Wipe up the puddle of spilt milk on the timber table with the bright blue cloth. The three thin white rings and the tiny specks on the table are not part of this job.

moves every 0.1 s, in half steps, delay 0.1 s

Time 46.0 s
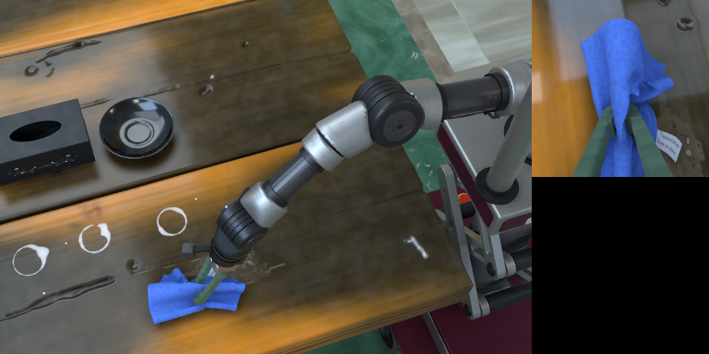C558 R471895422465593488468501595006e562792463

R486508508501500502500
R488508512
R488506512
R488508512
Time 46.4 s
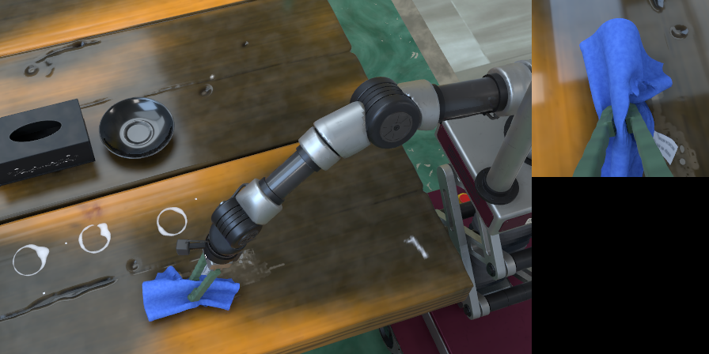C558 R469895423465593487468501595006e561795464

R488508512
R492508510
hold
R499508503
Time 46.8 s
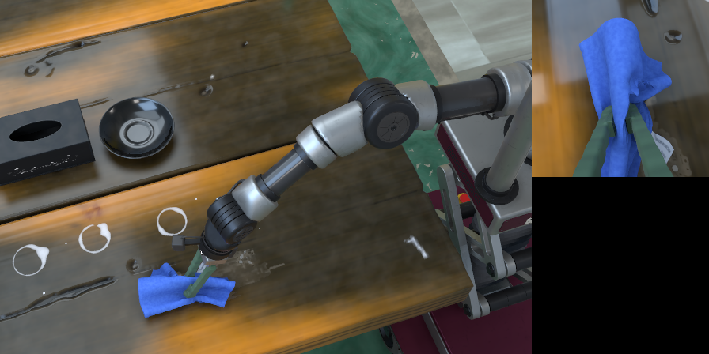C558 R467895425465593487468501595006e561797466

hold
hold
R497508503
R493508508
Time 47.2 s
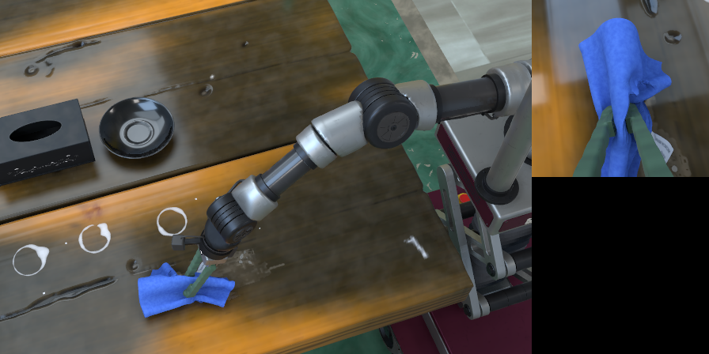C558 R466895425465593487468501595006e561797466

R489508509
R487508510
R488508512
R488508512
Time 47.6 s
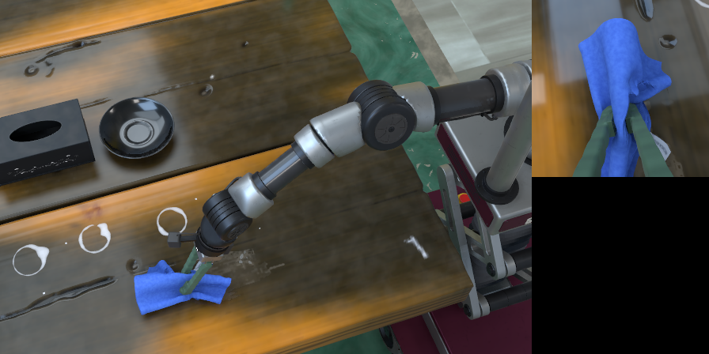C558 R464895427465593487468501595006e560799466

R490508511
R492508510
R492508512
R491508515
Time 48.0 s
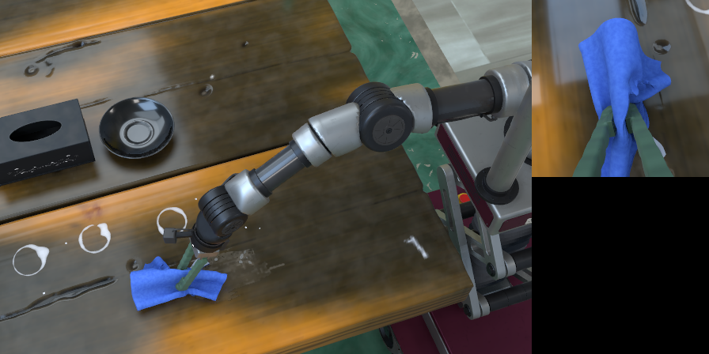C558 R462895429465593487468501595006e560801467

R494508516
R496506515
R498508516
R502508514
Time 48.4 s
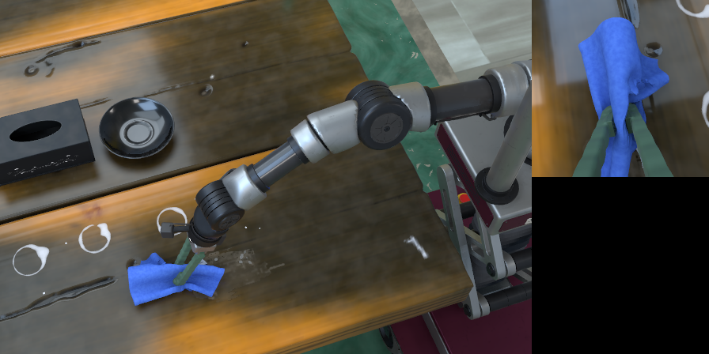C558 R461895432465593487468501595006e559802469

R506506513
R508508514
R512508512
R515508513
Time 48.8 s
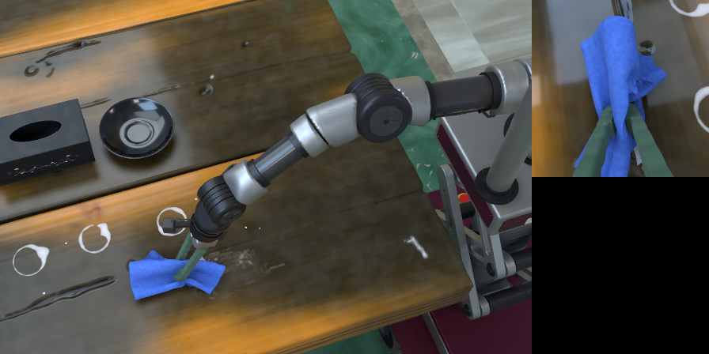C558 R461895435464592487468501595006e559799471

R514508511
R516508510
R518508510
R519508507
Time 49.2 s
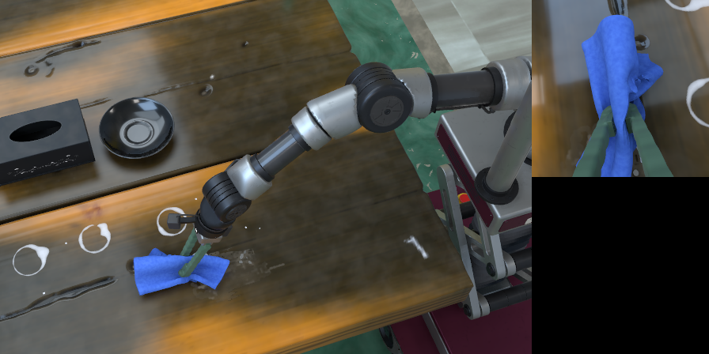C558 R464895437464592487468501595006e559795473

R518508505
R518508505
R519508507
R519508507
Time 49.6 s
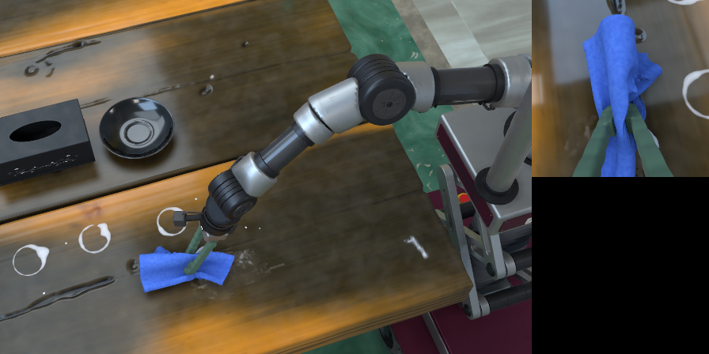C558 R467895439464592487468501595006e559790474

R519508507
R519508507
R520508506
R520508506
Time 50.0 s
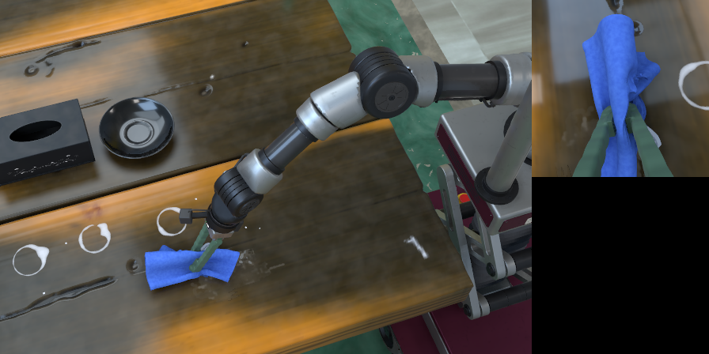C558 R469895440464592487468501595006e560787476

R519508507
R519508507
R519508507
R519508507
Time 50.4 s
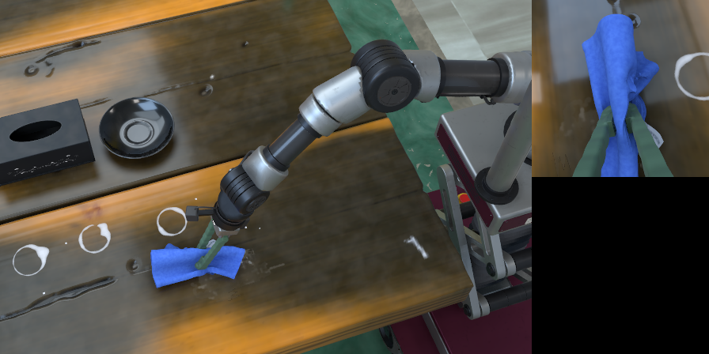C558 R472895442464592487468501595006e561783476

R519508507
R520508506
R520508504
R520508504
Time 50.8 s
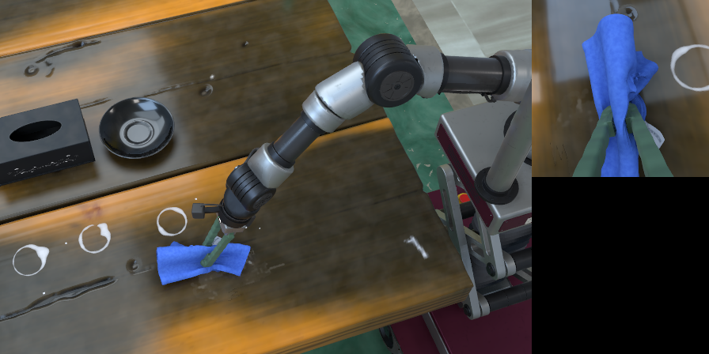C558 R475895443464592487468501595006e562780477

R520508504
R520508504
R521508502
R521508502
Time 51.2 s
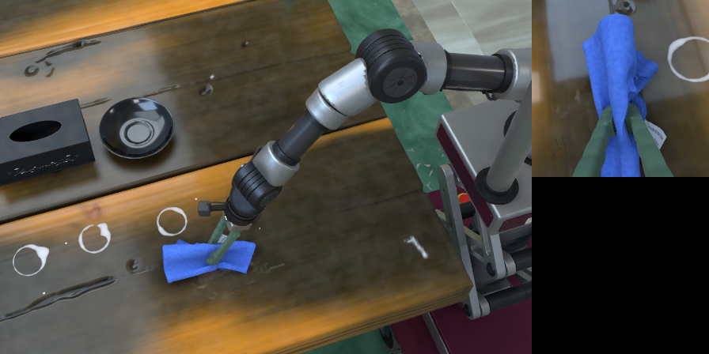C558 R478895444464592487468501595006e562777477

R521508502
R521508502
R519508503
R520508504
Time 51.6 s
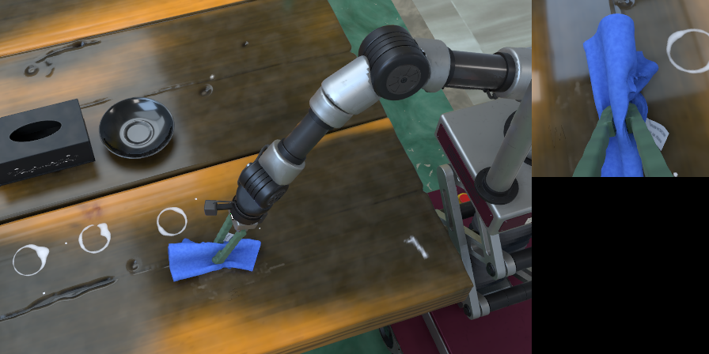C558 R481895445464592487468501595005e564774477

R521508504
R521508502
R521508502
R521508504
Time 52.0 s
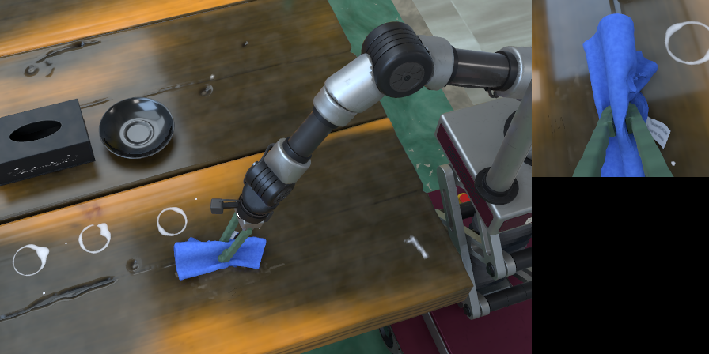C558 R485895446464592487468501595005e565772476

R520508504
R521508504
R521508502
R520508500
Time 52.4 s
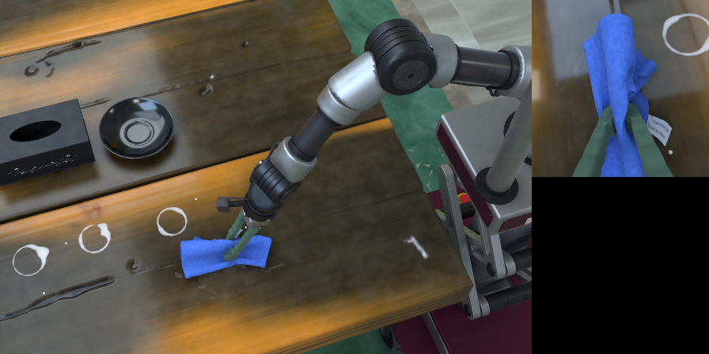C558 R488895447464592487468501595005e566769476

R520508500
R522508499
R523508496
R521508497
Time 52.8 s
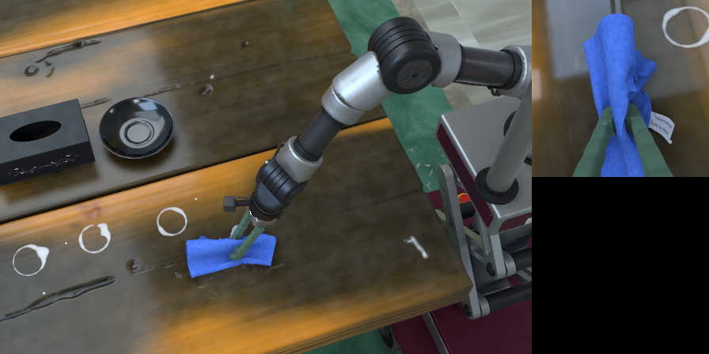C558 R491895447464592487468500595005e567767475

R522508499
R522508499
R521508497
R521508497
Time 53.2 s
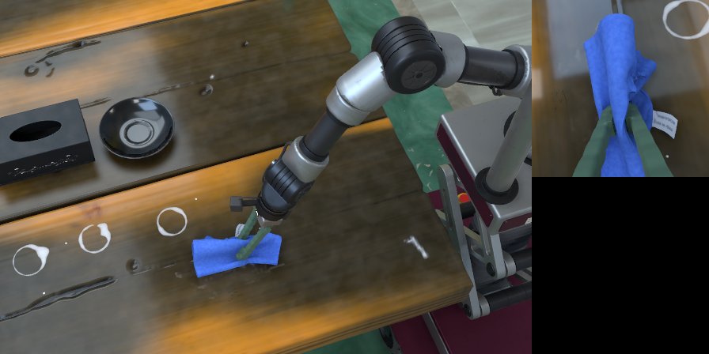C558 R494895447464592487468501595005e568765473

R521508497
R521508497
R523508496
R522508495
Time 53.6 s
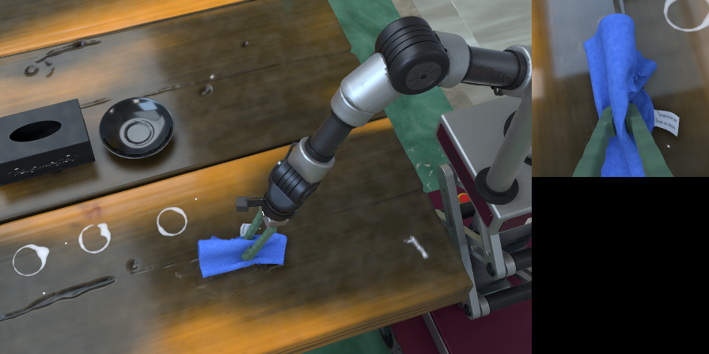C558 R497895447464592487468500595005e569763471

R521508493
R521508493
R520508491
R520508491
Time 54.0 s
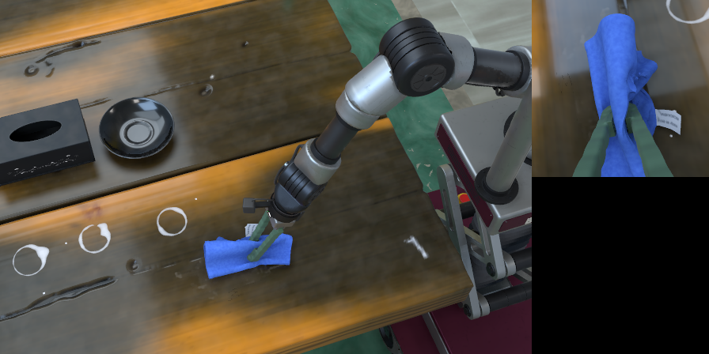C558 R500895446464592488468500595005e571762469

R516508493
hold
hold
hold
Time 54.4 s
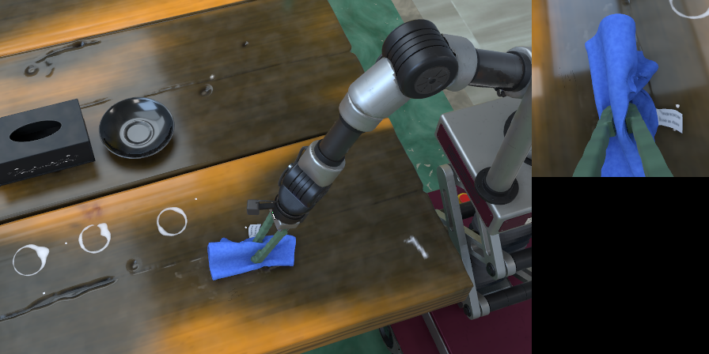C558 R502895445464592488468500595005e572761467

R511506495
R517508494
R523508492
R524506489
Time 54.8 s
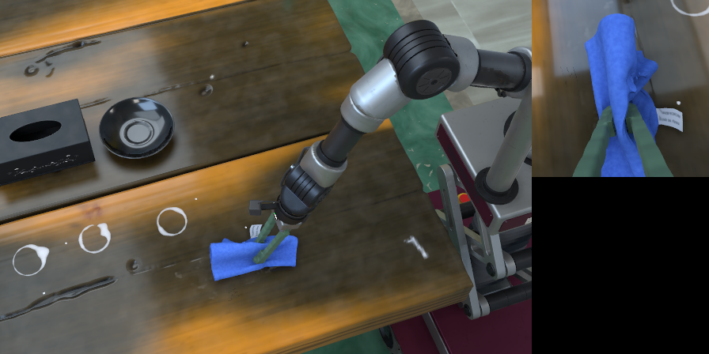C558 R504895445464592488468500595005e572761466

R522506490
R516508493
hold
R508506494
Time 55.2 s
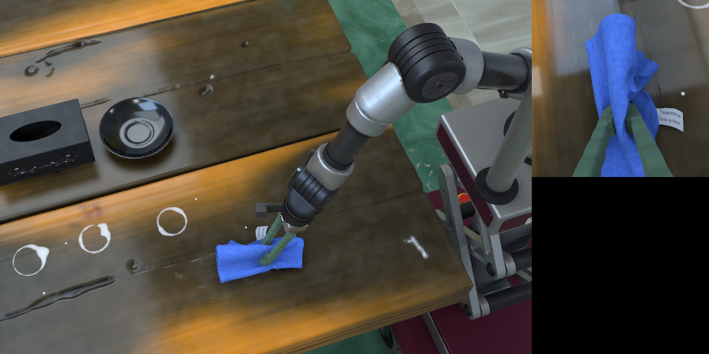C558 R507895444464592488468500595005e574759464

hold
R508508494
R508508494500500500500
Re485504535
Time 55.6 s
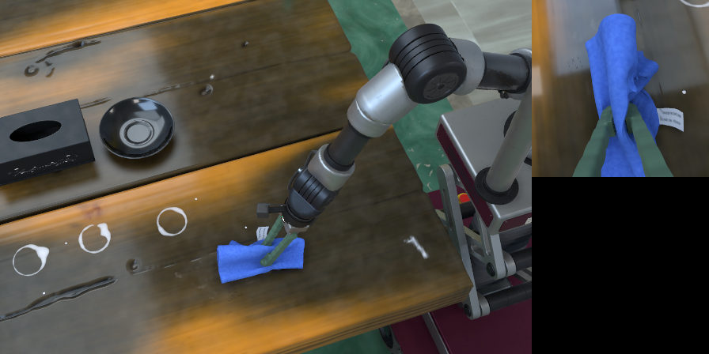C558 R507895444464592488468500595005e574759463

R508506494
R508506494
hold
hold
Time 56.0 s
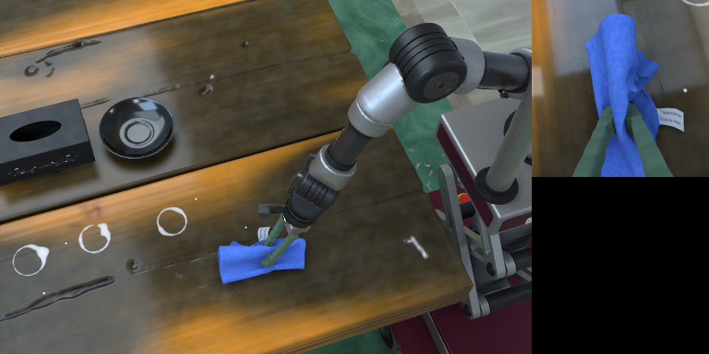C558 R508895443464592488468500595005e574759463

hold
R501508493
R496508491
R492506486501500497500
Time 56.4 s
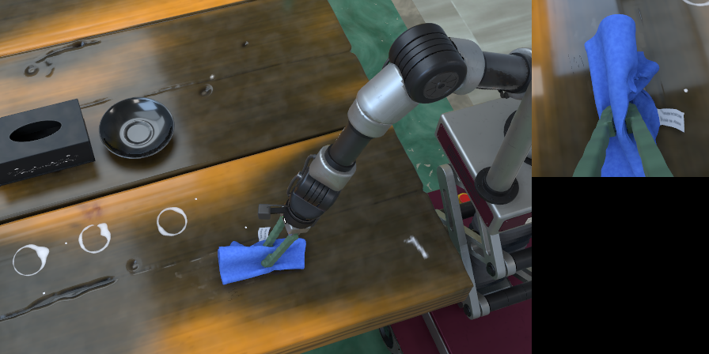C558 R508895443464592488468500595005e574759463

R487506486
R485506487
R484506490
R484506490502500499500
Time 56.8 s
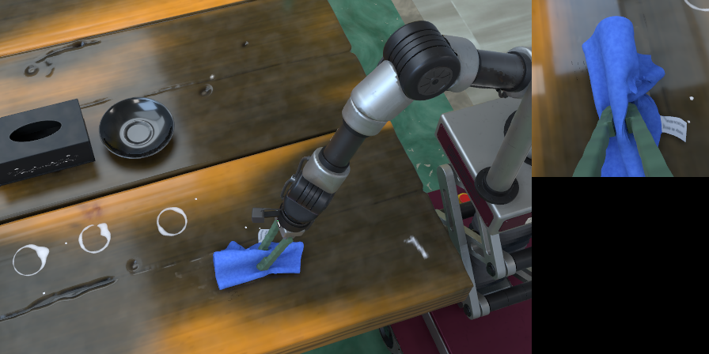C558 R505895441465593488468500595005e572761466

R484506490501500497500
R485506491
R484506490
R484506490
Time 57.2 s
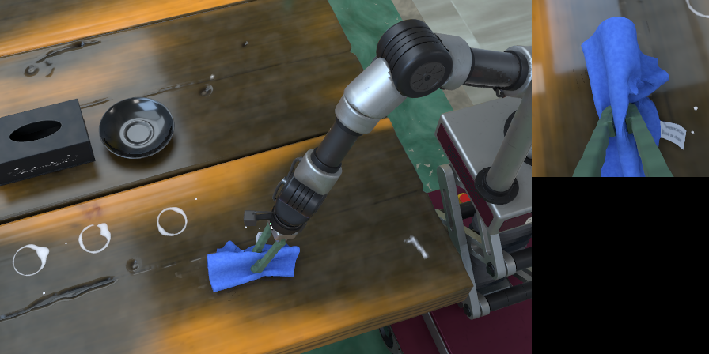C558 R502895439466593488468500595005e570763469

R484506490502500499500
R482506490
R482506490
R484506490
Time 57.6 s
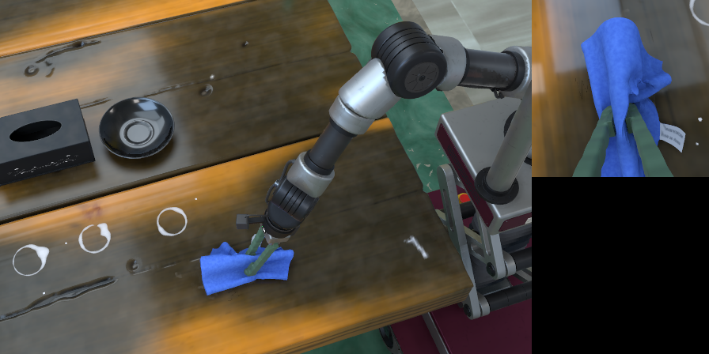C558 R498895438467594489468500595006e568766471

R484506490
R482506490
R484506490
R484506490
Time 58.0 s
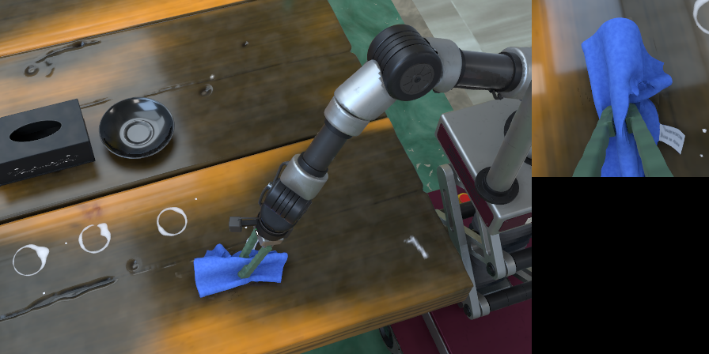C558 R495895436467594489468500595005e567769472

R484506490
R484506490
R484506490499500503500
R484506490
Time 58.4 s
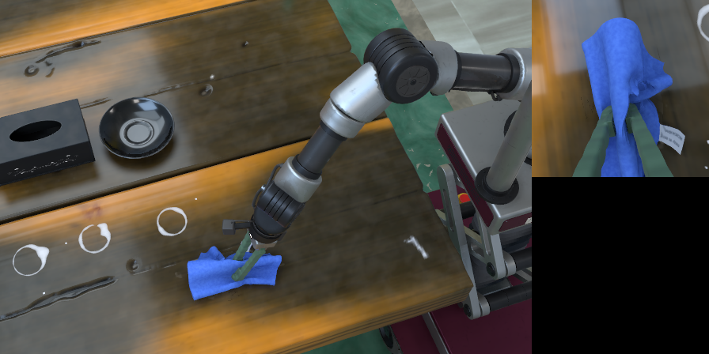C558 R491895435467594489468500595005e566771472

R484506488
R484506488
R484506490
R484506490
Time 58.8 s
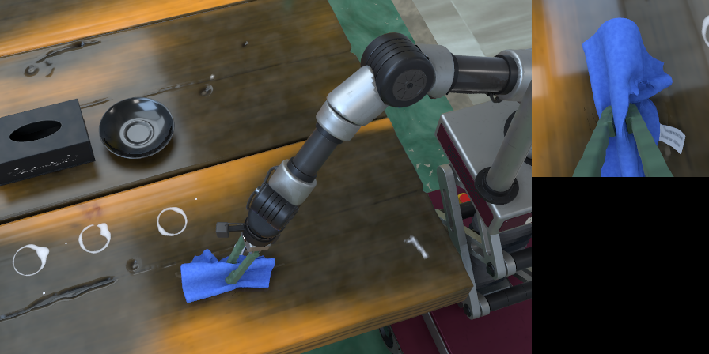C558 R488895433466593489468500595005e565774472

R484506490
R484506490
R484506490
R484506490499500503500
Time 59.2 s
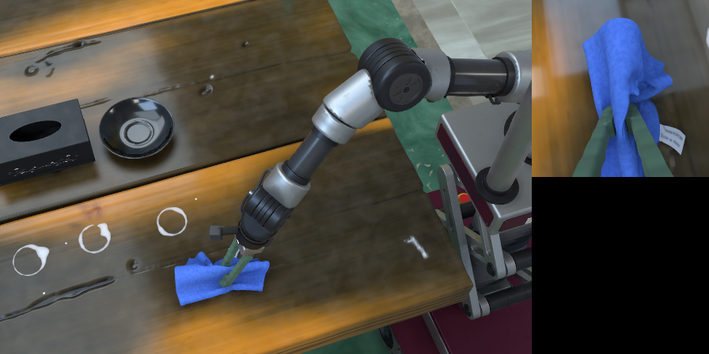C558 R485895431466593489468500595005e563777472

R484506490
R484506490
R484506488501500502500
R484506488
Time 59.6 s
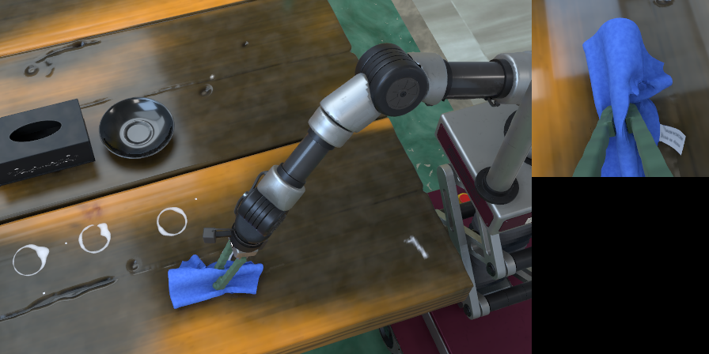C558 R481895430466593488468500595005e563780472

R485508487499500503500
R486506489
R486506489
R484506488499500503500
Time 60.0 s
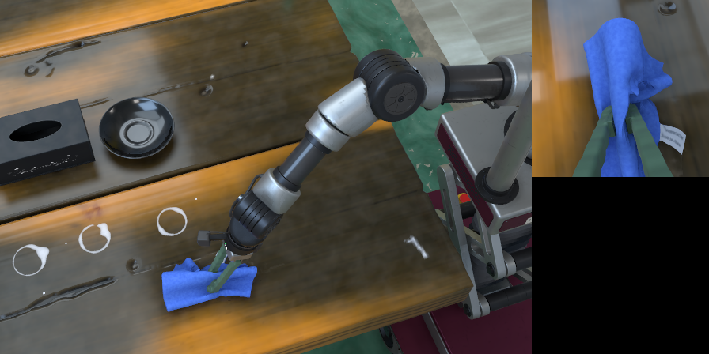C558 R478895428464593488469501595005e562783471

R484506488
R484508490
R485506491501500502500
R483506492
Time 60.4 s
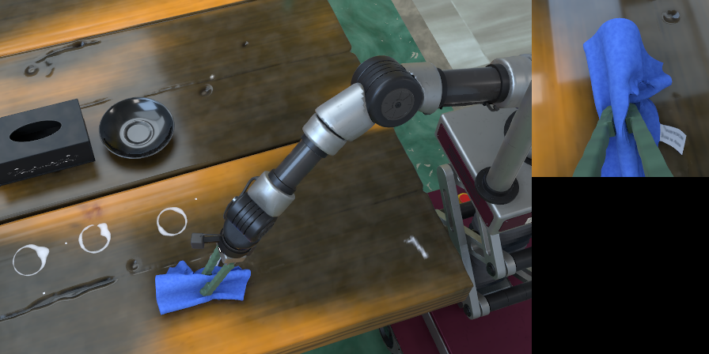C558 R475895426464592487469501595005e561786470

R481508493500500504500
R482506495
R483506497
R480508496
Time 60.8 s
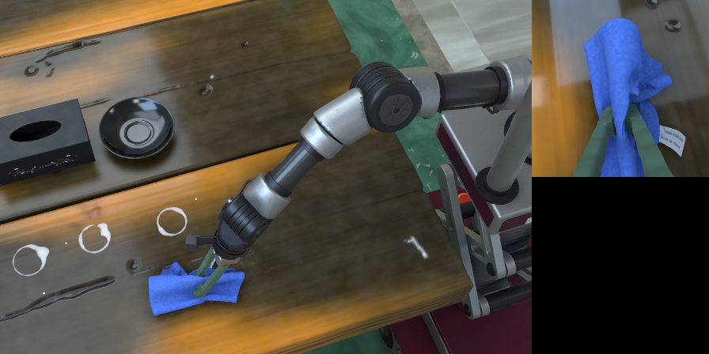C558 R471895425462592487469501595006e561789469

R480508496501500502500
R483506497
R483506501499500503500
R482508504
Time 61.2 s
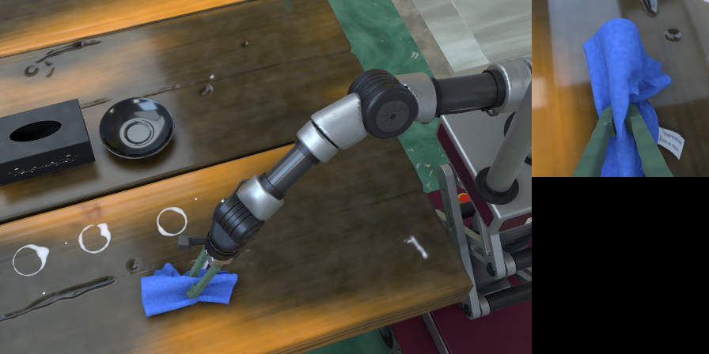C558 R468895425462591487469500595006e560794469

R483508506
R483506506502500504500
R485506505
R485508505
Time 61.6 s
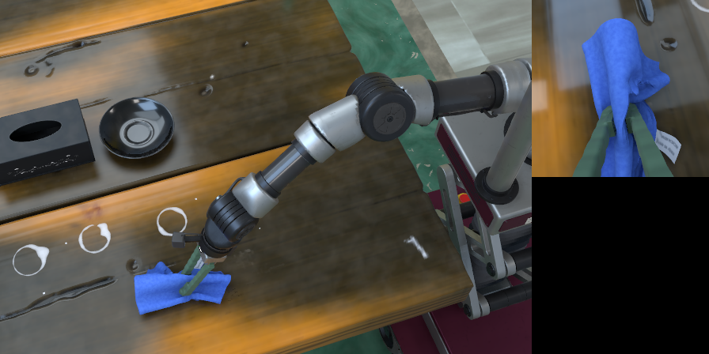C558 R464895426460591486469500595006e560797469

R485508507
R485508511
R488508512
R489508514
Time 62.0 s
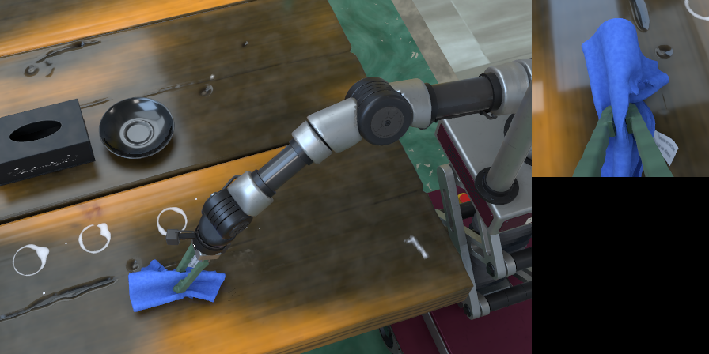C558 R461895428460591486469500595006e559800469

R490508516
R491508513
hold
hold
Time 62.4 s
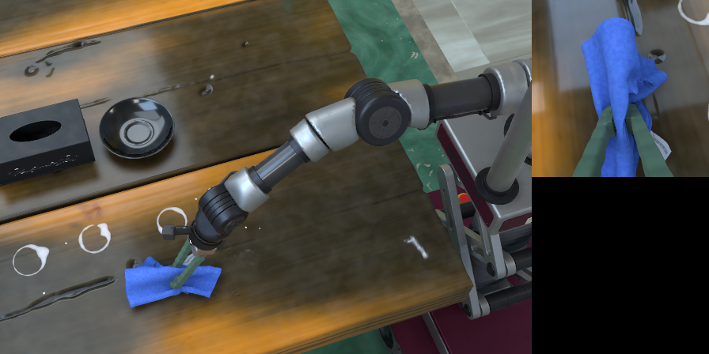C558 R459895430460590486469501595006e559802471

hold
R500508504
R500508511
R500508515
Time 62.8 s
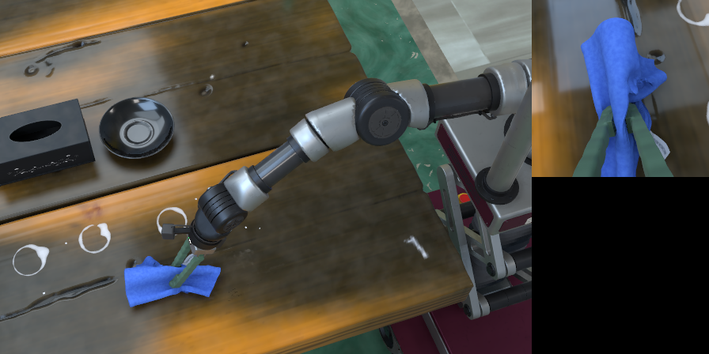C558 R459895431460590486469501595006e559802471

R501508517
R503508516
R508508514
R512508512
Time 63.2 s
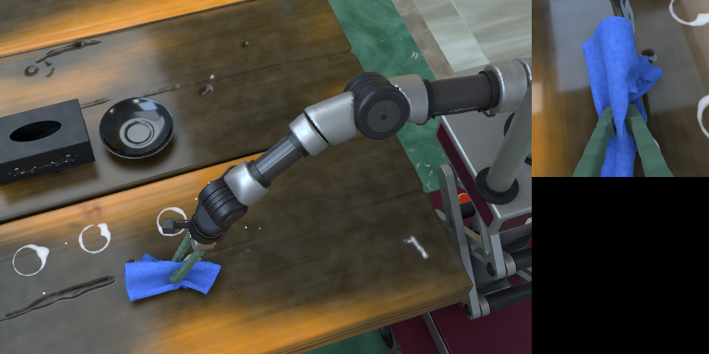C558 R459895434459590486469501595006e558801473

R514508511
R516508510
R516508510
R516508510
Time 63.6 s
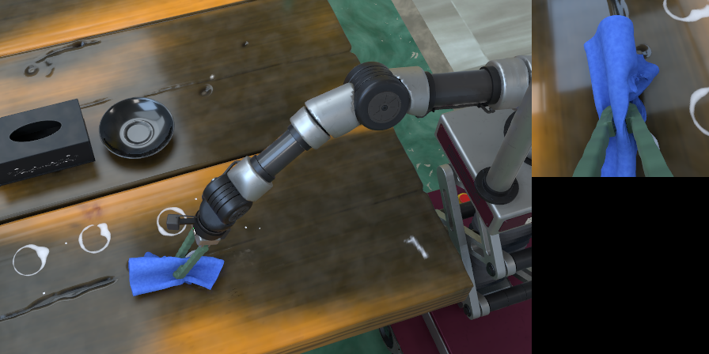C558 R461895436459590486469500595006e558796475

R516508510
R518508510
R519508509
R519508509
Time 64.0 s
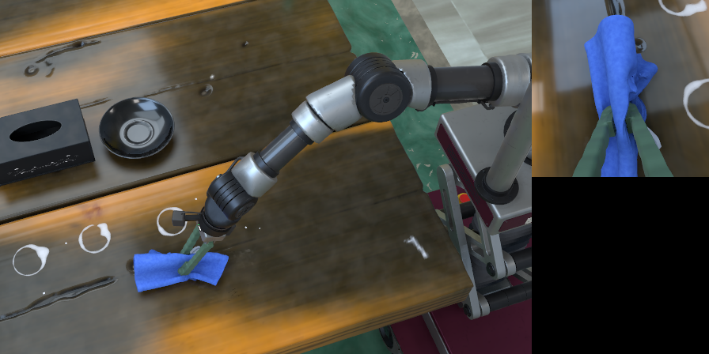C558 R463895438459590486469500595006e559792477

R519508507501498497500
R519508507
R519508507503500497500
R519508507
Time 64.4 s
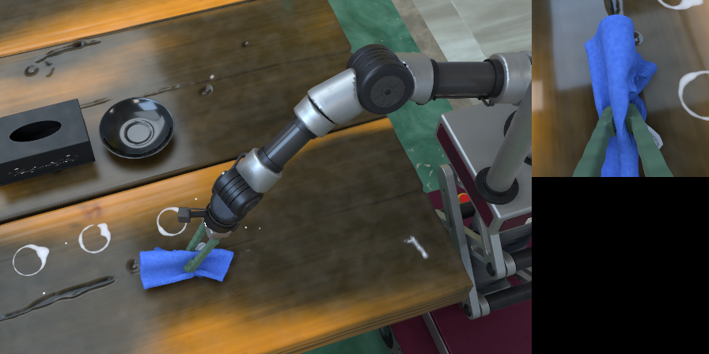C558 R466895440459590486468501595006e559789479

R520508504502500495500
R519508507
R519508507
R519508507503500497500
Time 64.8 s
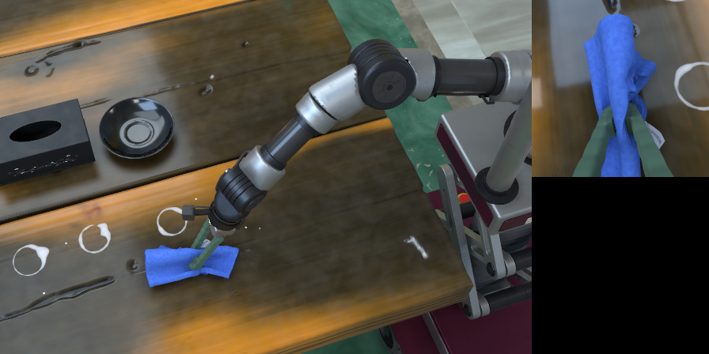C558 R469895441461591486468501595006e560786480

R519508507
R519508507
R519508507503500497500
R519508507502500495500
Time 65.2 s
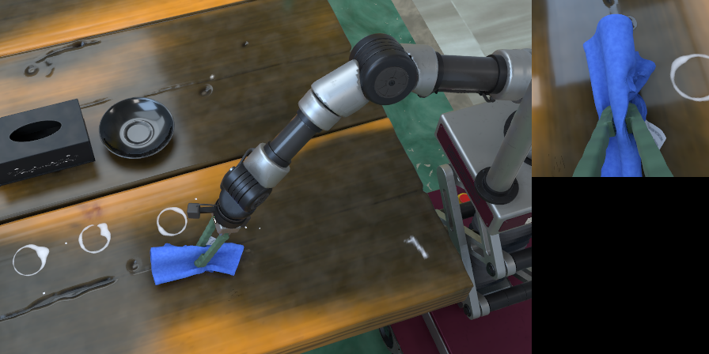C558 R472895443462591487469500595006e560783480

R519508507
R521508508
R520508506503500497500
R519508507
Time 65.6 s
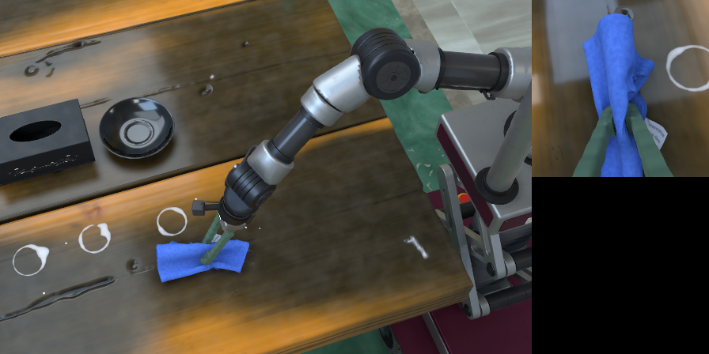C558 R475895445463592487469501595006e561781481

R520508504503498497500
R520508504502498495500
R520508504
R521508504
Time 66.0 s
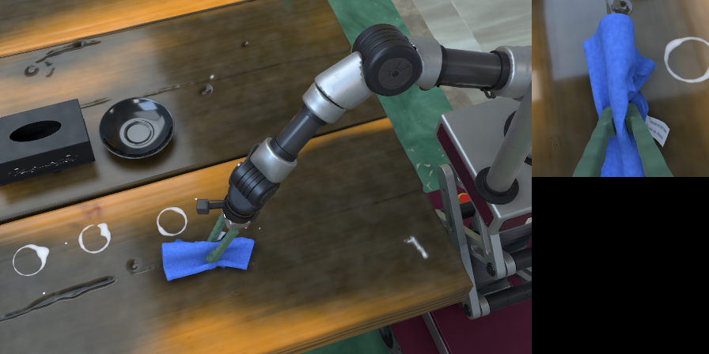C558 R478895446465593488468501595006e561779482

R521508504503500497500
R521508502
R520508500503500497500
R522508501
